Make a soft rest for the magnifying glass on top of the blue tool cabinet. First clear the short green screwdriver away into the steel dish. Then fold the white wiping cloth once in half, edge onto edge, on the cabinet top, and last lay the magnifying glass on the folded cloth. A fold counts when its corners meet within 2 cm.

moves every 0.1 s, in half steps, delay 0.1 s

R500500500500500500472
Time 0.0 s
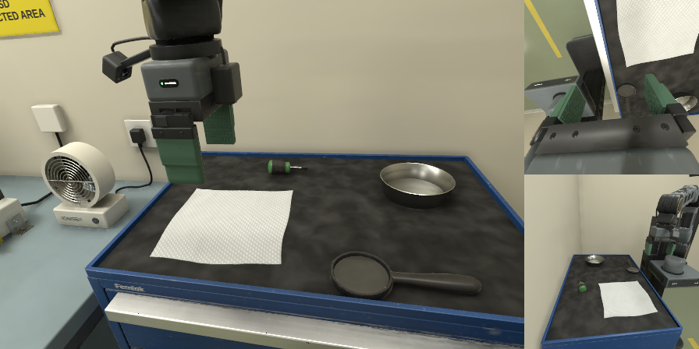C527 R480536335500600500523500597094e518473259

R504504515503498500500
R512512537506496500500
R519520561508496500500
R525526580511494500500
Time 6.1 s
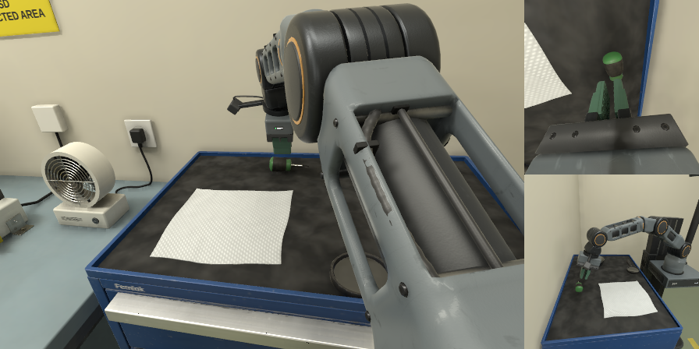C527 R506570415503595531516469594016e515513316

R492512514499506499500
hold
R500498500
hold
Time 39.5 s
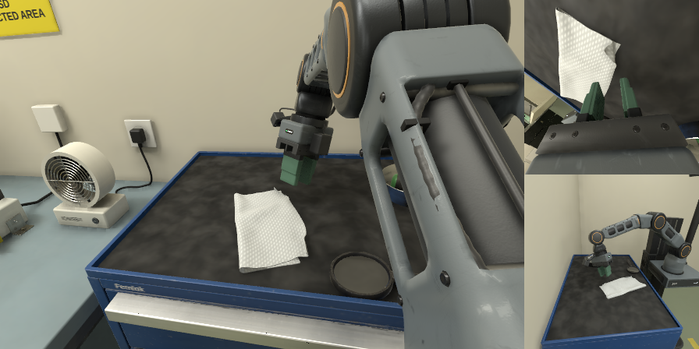C527 R514574380476595481569531566037e525501308

R567496417511472491500
R568496416511472491500
R567496414511470491500
R564498417511472491500
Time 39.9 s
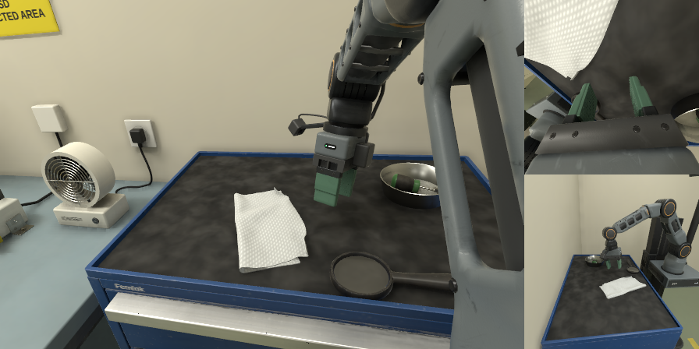C527 R527573364484598485556521580053e527490297

R564498417511472491500
R565496418511472491500
R567498417511472491500
R565502418511472491500
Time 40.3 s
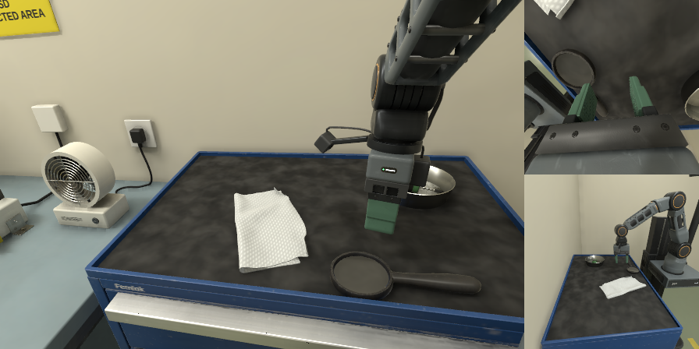C527 R543572343494600493537509593053e530478276

R563506421511474491500
R553510431510480493500
R540512450506486494500
R525510469503490497500
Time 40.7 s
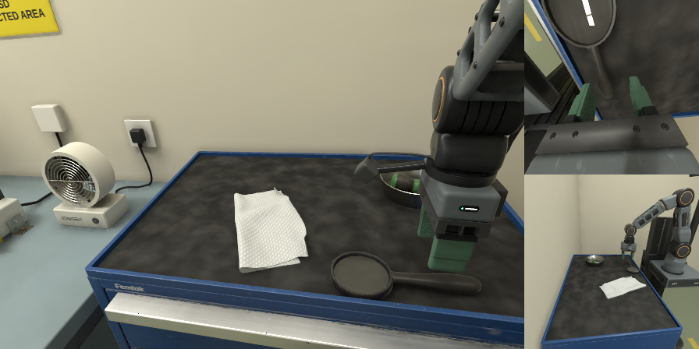C527 R553574329499600499523501597053e530475266

hold
R503500497
hold
hold
R483500520500508500480
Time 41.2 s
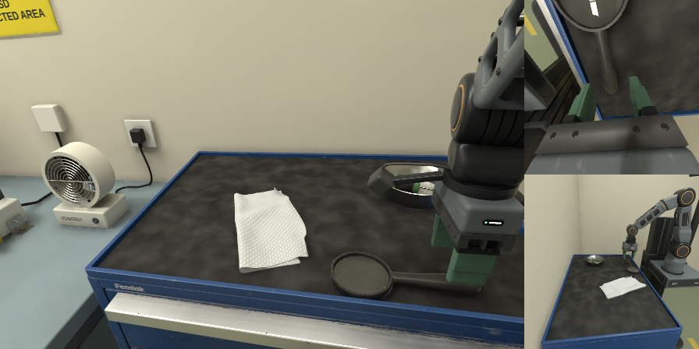C527 R556575326500600500520500598053e530474263

R465498544500516500500
R450498563500522500500
R440498576500526500500
R435498582500530500500
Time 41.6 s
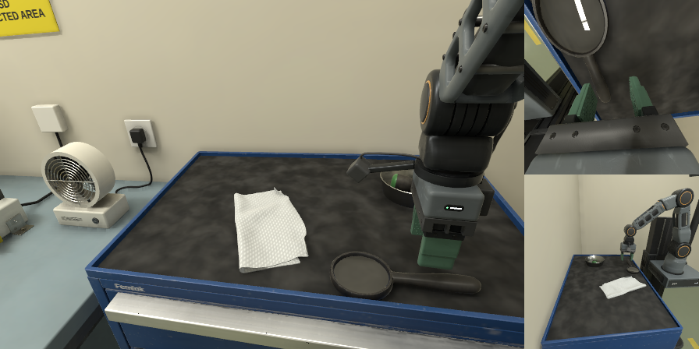C527 R549574335500600500530500595049e530475268

R435498582500530500500
R435498582501530501500
R435498582501530501500
R433498583501530501500
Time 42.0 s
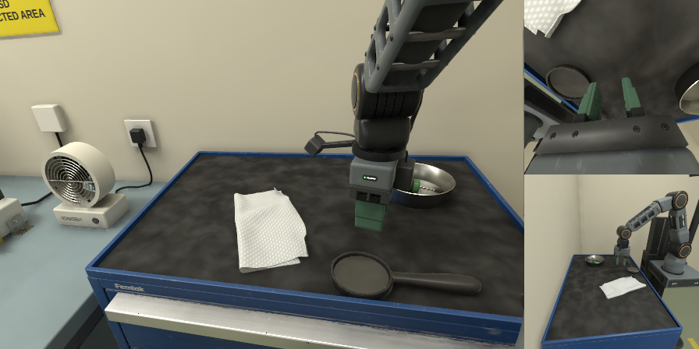C527 R535574353500600499551500586033e527480281

R433498583500530500500
R435496582500530500500
R433498583501530501500
R433502583501530501500
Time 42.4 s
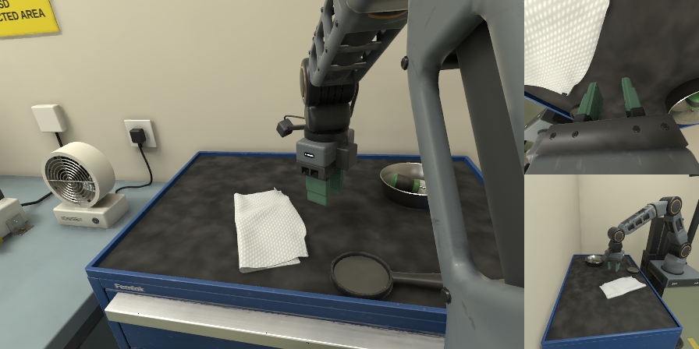C527 R521573371500600499569500572033e522488294

R435506582501530501500
R443516573503526500500
R454526559501520499500
R474540536500510500500
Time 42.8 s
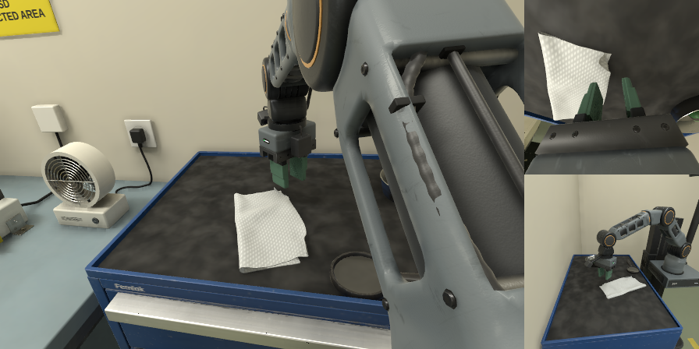C527 R505576390500600500584500554033e515505310

R495546517501504501500
R513530513
R526510517
R534502519
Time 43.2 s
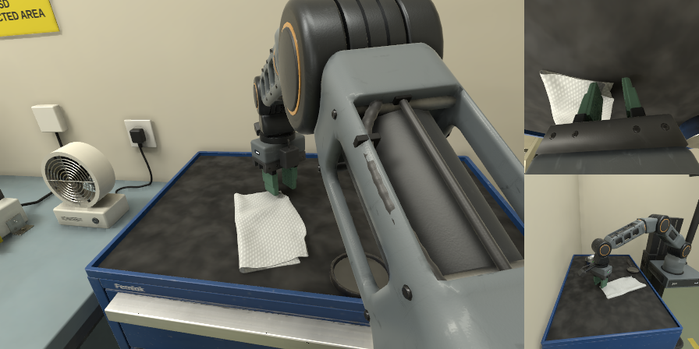C527 R504583394500600500586500551033e515509313

R534496519
R524474515
R516452510
R511446506
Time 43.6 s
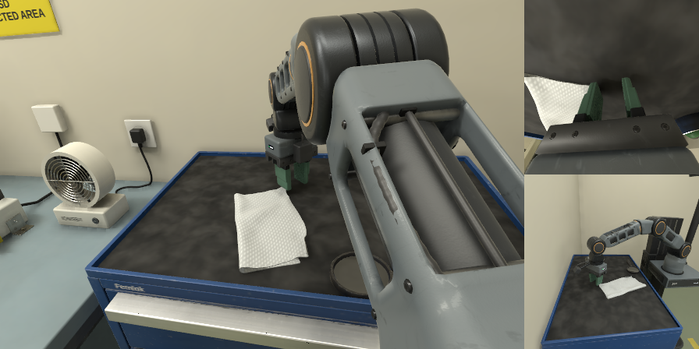C527 R511581398500600500586500551033e518512316

R507458504
R503478503
hold
hold
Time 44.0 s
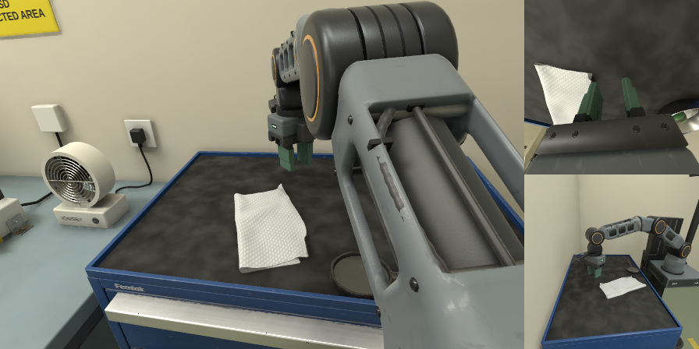C527 R513572399500600500586500551033e519511315

hold
R480512486
R463524475
R461534474
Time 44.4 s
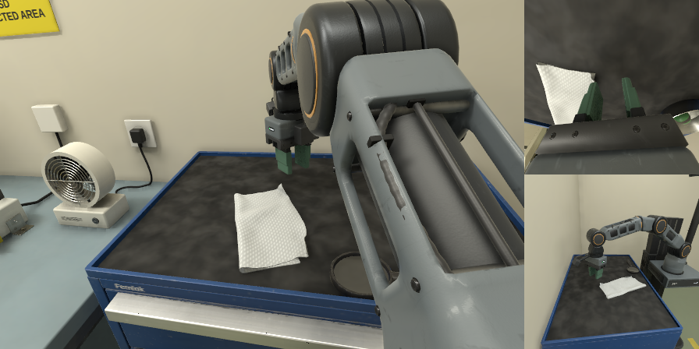C527 R509575397500600500586500551033e517509313

R474542481
R490538493
R506530503
R516518510
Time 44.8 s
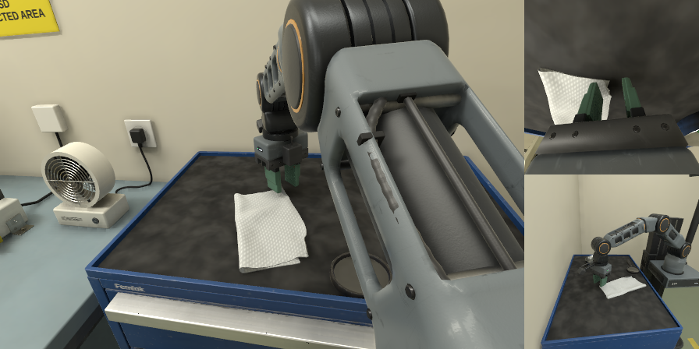C527 R505582394500600500586500551033e515508313

R520508511
R513506507
R504508504
hold
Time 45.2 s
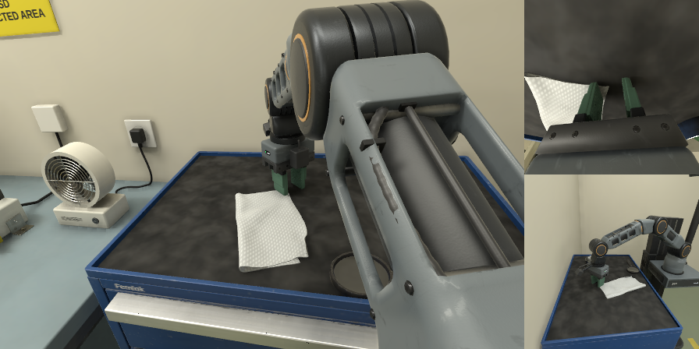C527 R509585396500600500586500551033e517511315

hold
hold
R501476499
R507452496500498500510
R524448470500490500500
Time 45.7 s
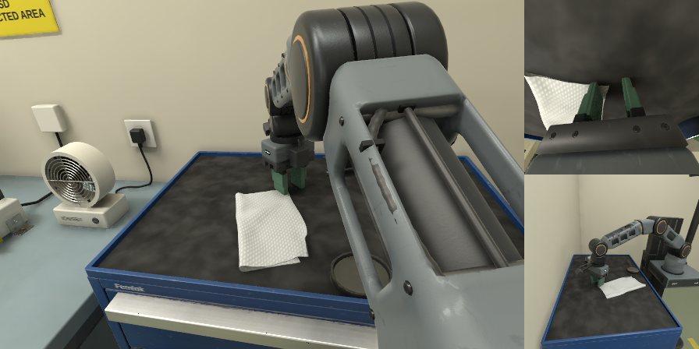C527 R509583396500600500586500551033e517511315

R540462441500480500500
R553476423500474500500
R557490413500470500500
R560496410499470499500
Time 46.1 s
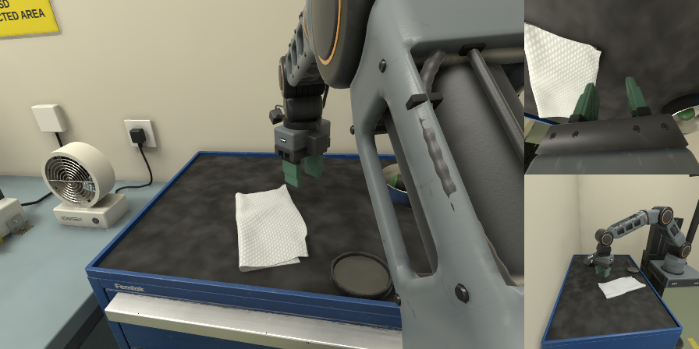C527 R517574385500600501578500562043e521497305

R560496410499470499500
R558496409499470499500
R558496409500470500500
R558496412499470501500
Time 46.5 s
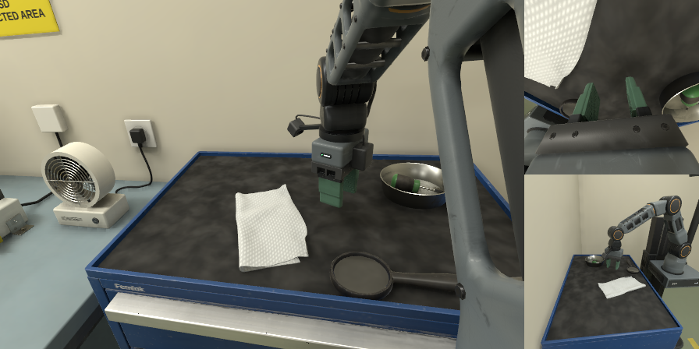C527 R529573365500600501562499578043e526484289

R558496412497470500500
R560496410499470499500
R560498410499470499500
R555504414499472499500
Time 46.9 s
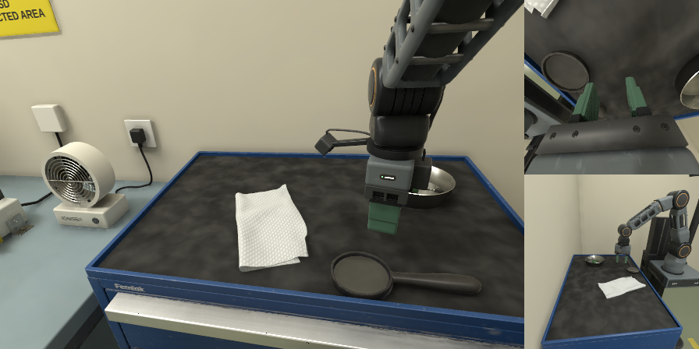C527 R544572343500600501540500592043e529476271

R553510420499474499500
R540512439499480499500
R528510460500488500500
R512506481500494500500
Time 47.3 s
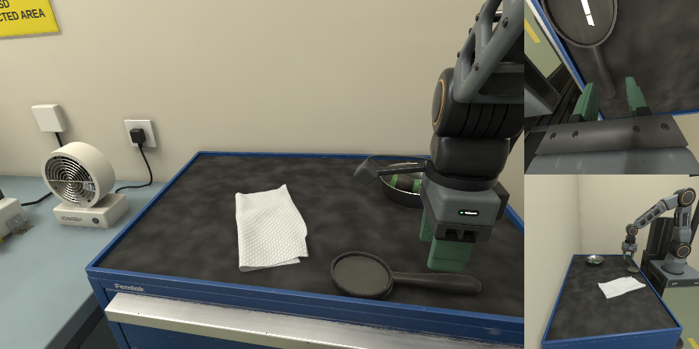C527 R554574327500600500524500597043e530474263

R504502496499498499500
hold
hold
hold
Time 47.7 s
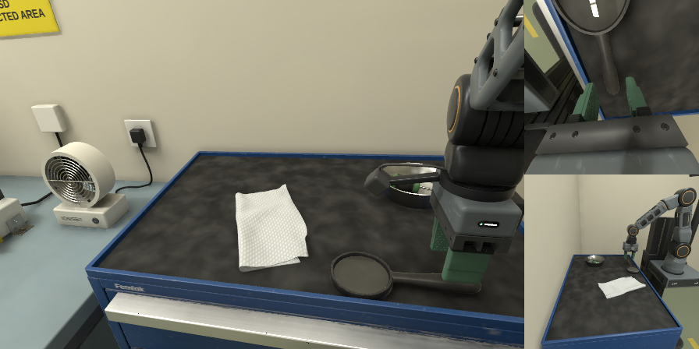C527 R555575326500600500522500597043e530474262

R500520500500500500510
R500540500
R499544501
R499536501
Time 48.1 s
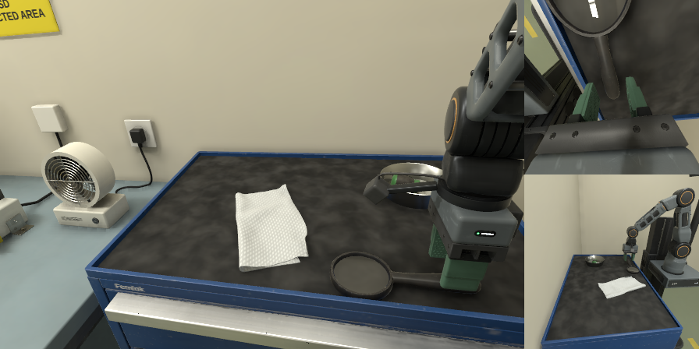C527 R555579326500600500522500598048e531475265

R500522500
hold
hold
hold
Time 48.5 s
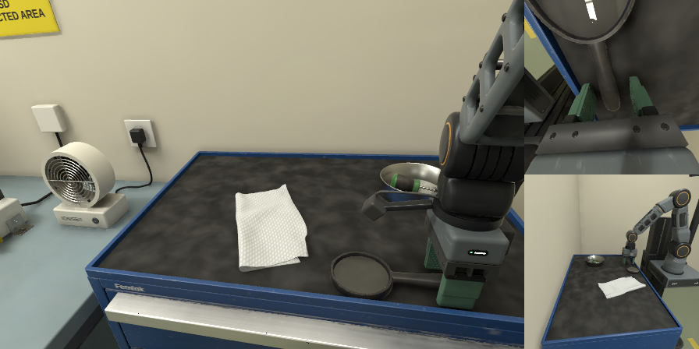C527 R555584326500600500522500597053e532476269

R499500501500500500460
R500500500500500500460
R500500500500500500460
hold
R500500500500500500460
R500500500500500500460
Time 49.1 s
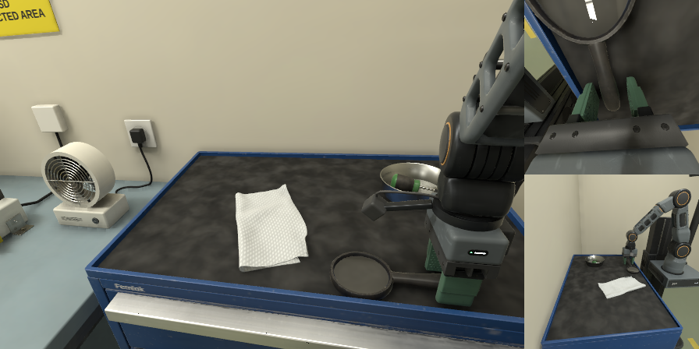C527 R555584326500600500522500597041e532476269

hold
hold
hold
hold
R497490500
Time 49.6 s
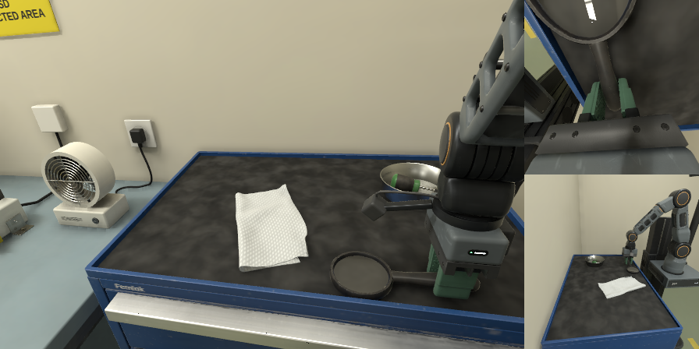C527 R555584326500600500522500597024e532476269

R494474503500502500500
R489460506500506500500
R480454509500508500500
R476464510500508500500
